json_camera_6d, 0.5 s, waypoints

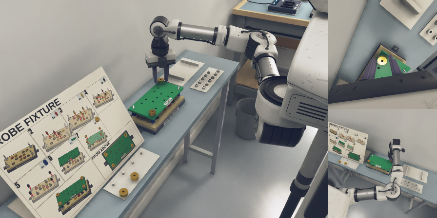R -13 -125 1170, 1 79 62, 96 -17 21, 35. Base. Camera 710, -1 -79 -61
{"arm": {"position": [-0.013, -0.125, 1.170], "rotation": [-0.271, -0.590, 0.760, 0.962, -0.175, 0.208], "gripper": 0.035}, "base": [0.000, 0.000, 0.000]}

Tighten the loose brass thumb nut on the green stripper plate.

{"arm": {"position": [-0.013, -0.125, 1.169], "rotation": [-0.896, -0.265, 0.355, 0.443, -0.553, 0.706], "gripper": 0.035}, "base": [0.000, 0.000, 0.000]}
